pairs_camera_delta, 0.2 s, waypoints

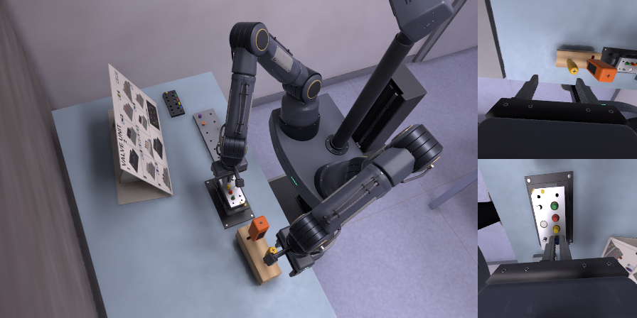R -43 72 1378, -12 49 86, -91 30 -30, 8. L 131 275 1096, -12 48 87, -41 -82 40, 76. Base. Camera 1349, 12 -49 -86

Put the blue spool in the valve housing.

R: position x=+0 y=+1 z=+2 rotation rx=-0.1 ry=+0.0 rz=+0.0 grip=-8 | L: position x=+0 y=+0 z=+0 | base forward=+0 left=+0 turn_left=+0.0
